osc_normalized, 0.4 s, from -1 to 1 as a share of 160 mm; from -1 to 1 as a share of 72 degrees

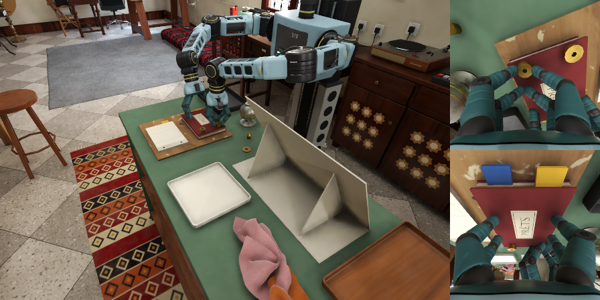R 539 -25 56, -2 40 -92, -100 -4 0, 80, tips 19 -48 131, 19 48 131, -19 48 131, -19 -48 131. L 495 62 52, 0 0 -100, 95 -31 0, 18, tips 18 16 131, 19 -17 131, -19 -6 127, -19 6 127. Base. Camera 890 887 621, -36 -70 -62, -89 46 0

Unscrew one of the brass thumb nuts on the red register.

[0.000, 0.000, 0.000, 0.000, 0.000, 0.000, -0.17, 0.000, 0.000, 0.000, 0.000, 0.000, 0.000, 0.000, 0.000, 0.000, 0.000, 0.000, 0.000, 0.094, 0.047, -0.002, 0.000, 0.000, 0.714, 0.96, 0.001, 0.014, 0.003, 0.000, -0.019, 0.009, 0.000, -0.015, 0.005, 0.000, 0.013, 0.003, 0.000, 0.000, 0.000]
